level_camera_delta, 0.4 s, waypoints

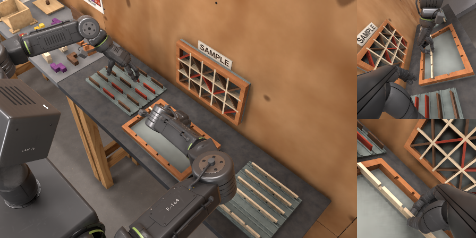R -4 960 737, -3 100 6, 63 -3 78, 2, tips 13 32 105, 18 48 104, 4 46 102, -9 33 55, -17 33 50. L -192 852 887, 0 100 0, -97 0 26, 81, tips 13 11 103, 20 -89 104, 6 -90 105, -8 -33 56, -18 -33 50. Base. Camera 995, 0 78 63, 100 0 0

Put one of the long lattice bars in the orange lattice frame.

R496502495499500501498t501509497i500496499m500497499r500500500l500500500 L500500500t500500500i500500500r500500500l500500500 B500500500
